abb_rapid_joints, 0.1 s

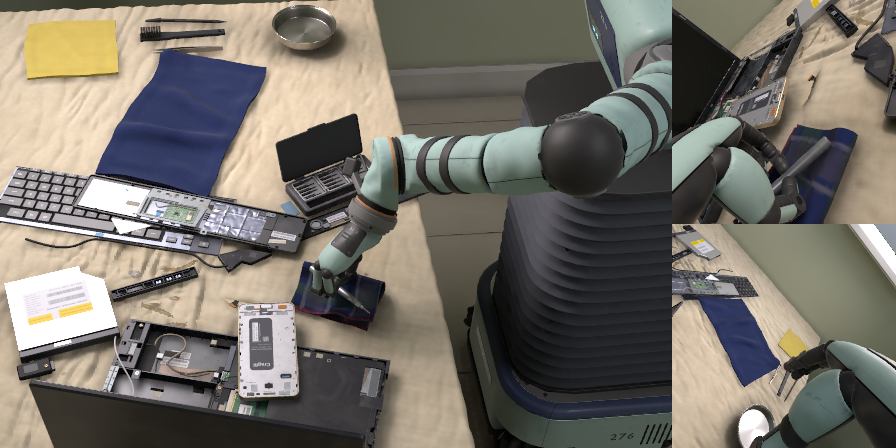R joints 128 77 -64 125 131 -116 117, 468 -144 291, 0 0 -100, 100 0 0, 81, tips 13 -10 103, 18 89 104, 3 90 105. L joints 123 76 -124 113 80 -76 137, 580 326 15, -1 0 -100, -75 -66 0, 0, tips 14 -29 90, 16 -46 92, 6 -38 52. Torso joints 108. Camera 725 1306 1171, -10 -69 -72, -99 11 3
T_ROB_R: MoveAbsJ [128.3,76.6,-64.4,125.3,130.6,-116.0,117.1], vmax, fine, tool0;
T_ROB_R: g_MoveTo 80.6;
T_ROB_R: Set_thumb [12.6,-10.3,103.3];
T_ROB_R: Set_index [17.8,89.0,104.3];
T_ROB_R: Set_middle [3.4,89.6,105.3];
T_ROB_L: MoveAbsJ [122.9,75.6,-123.7,112.6,79.6,-75.9,136.8], vmax, fine, tool0;
T_ROB_L: g_MoveTo 0.0;
T_ROB_L: Set_thumb [14.4,-29.1,90.3];
T_ROB_L: Set_index [15.6,-45.7,91.8];
T_ROB_L: Set_middle [5.5,-37.6,52.3];
Set_torso [107.6];

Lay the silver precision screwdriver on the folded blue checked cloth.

T_ROB_L: MoveAbsJ [121.7,75.2,-123.7,112.3,78.4,-75.2,137.4], vmax, fine, tool0;
T_ROB_L: Set_thumb [15.4,-35.1,87.7];
T_ROB_L: Set_index [16.6,-40.2,89.1];
T_ROB_L: Set_middle [5.5,-37.7,52.2];
